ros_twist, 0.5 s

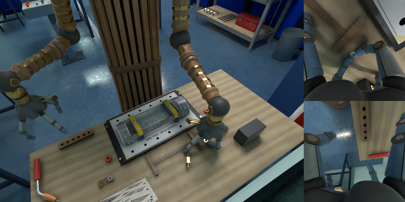R 300 -521 150, 0 0 -100, 76 -64 0, 149, tips 0 -84 179, 144 0 159, 0 85 179, -146 0 158. L 532 261 0, 0 0 -100, -97 -26 0, 18, tips 0 18 162, 137 0 164, -1 -20 162, -137 0 164. Base. Camera 885 -69 813, -65 11 -75, 23 97 -6

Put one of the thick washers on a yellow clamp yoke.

right_twist: {linear: {x: 0.000, y: 0.000, z: 0.000}, angular: {x: 0.00, y: 0.00, z: 0.00}}
right_gripper: {position: 0.150}
right_thumb: {thumb_x: 0.000, thumb_y: 0.000, thumb_z: 0.000}
right_index: {index_x: 0.000, index_y: 0.000, index_z: 0.000}
right_middle: {middle_x: 0.000, middle_y: 0.000, middle_z: 0.000}
right_ring: {ring_x: 0.000, ring_y: 0.000, ring_z: 0.000}
left_twist: {linear: {x: -0.003, y: -0.001, z: 0.076}, angular: {x: 0.00, y: 0.00, z: 0.04}}
left_gripper: {position: 0.002}
left_thumb: {thumb_x: 0.000, thumb_y: 0.000, thumb_z: 0.000}
left_index: {index_x: -0.014, index_y: 0.000, index_z: 0.009}
left_middle: {middle_x: 0.000, middle_y: 0.000, middle_z: 0.000}
left_ring: {ring_x: 0.012, ring_y: 0.000, ring_z: 0.007}
cmd_vel: {linear: {x: 0.000, y: 0.000}, angular: {z: 0.000}}
